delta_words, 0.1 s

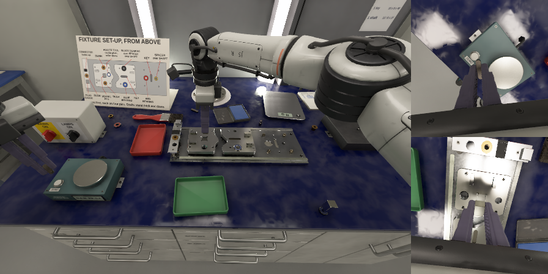R -1 388 429, 0 100 0, 1 0 100, 19. L -403 357 244, 0 100 0, 55 0 83, 9. Base. Head 0 46. Camera 485, 0 72 70, 100 0 0

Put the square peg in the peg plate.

R left 4 down 18 away 2 cw 1 close 4 L right 0 close 2 B500500500
